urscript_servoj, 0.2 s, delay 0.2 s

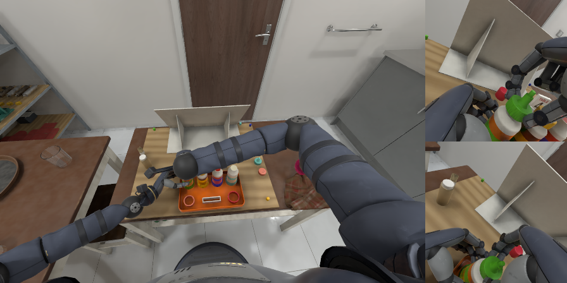R joints 73 10 -102 107 33 -83 97, 443 76 145, -1 1 -100, 99 16 -1, 28, tips 15 23 125, 24 66 125, 7 67 125, -10 43 56, -22 42 51. L joints 15 50 -63 103 87 10 31, 443 81 87, 11 -93 -35, -99 -12 0, 38, tips 15 -17 124, 21 -71 126, 4 -71 126, -12 -69 121, -28 -88 110. Torso joints 744. Base. Camera 126 -7 700, 63 -6 -77, -9 -100 0
servoj([1.2805, 0.1669, -1.7842, 1.8696, 0.5721, -1.4545, 1.6970]) # right
rq_move(182) # right
set_thumb([0.015, 0.023, 0.125]) # right
set_index([0.024, 0.066, 0.125]) # right
set_middle([0.007, 0.067, 0.125]) # right
set_ring([-0.010, 0.043, 0.056]) # right
set_little([-0.022, 0.042, 0.051]) # right
servoj([0.2674, 0.8809, -1.1069, 1.7952, 1.5170, 0.1765, 0.5481]) # left
rq_move(153) # left
set_thumb([0.015, -0.017, 0.124]) # left
set_index([0.021, -0.071, 0.126]) # left
set_middle([0.004, -0.071, 0.126]) # left
set_ring([-0.012, -0.069, 0.121]) # left
set_little([-0.028, -0.088, 0.110]) # left
set_torso([0.744])
set_base([0.000, 0.000, 0.0000])

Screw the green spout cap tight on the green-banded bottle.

servoj([1.1652, -0.0936, -1.6577, 1.5485, 0.7267, -1.9939, 2.3396]) # right
rq_move(221) # right
set_thumb([0.020, 0.054, 0.115]) # right
set_index([0.022, 0.052, 0.120]) # right
set_middle([0.005, 0.054, 0.120]) # right
set_ring([-0.011, 0.044, 0.055]) # right
servoj([0.2656, 0.8813, -1.1062, 1.7961, 1.5169, 0.1765, 0.5490]) # left
rq_move(193) # left
set_thumb([0.017, -0.046, 0.117]) # left
set_index([0.021, -0.054, 0.120]) # left
set_middle([0.005, -0.060, 0.122]) # left
set_ring([-0.012, -0.064, 0.120]) # left
set_little([-0.028, -0.089, 0.110]) # left
set_base([0.000, 0.000, -0.0002])
